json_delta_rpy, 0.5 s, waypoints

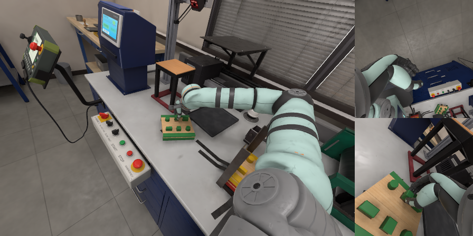R 510 -463 62, 1 0 -100, 85 -53 0, 14, tips 13 25 104, 20 52 105, 6 52 105. L 400 480 420, 43 -81 -41, 20 -36 91, 21, tips 13 -23 104, 21 -56 105, 6 -56 105. Base. Head -43 32. Camera 171 -61 499, 49 -58 -65, -67 -73 15

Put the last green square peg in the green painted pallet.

{"right": {"position": {"x": -0.1, "y": -0.6, "z": -12.4}, "rotation": {"roll": -0.1, "pitch": -0.1, "yaw": 0.1}, "grip": 0.00, "thumb": {"thumb_x": 1.0, "thumb_y": 12.4, "thumb_z": -3.9}, "index": {"index_x": -1.2, "index_y": -7.0, "index_z": -2.1}, "middle": {"middle_x": -0.4, "middle_y": -6.3, "middle_z": -2.4}}, "left": {"position": {"x": 0.0, "y": -0.2, "z": 0.1}, "thumb": {"thumb_x": 0.2, "thumb_y": -0.4, "thumb_z": 0.2}, "middle": {"middle_x": 0.0, "middle_y": 0.2, "middle_z": -0.1}}, "base": {"forward": 0.0, "left": -0.1, "turn_left": 0.0}, "head": {"pan": 0.1, "tilt": 0.0}}
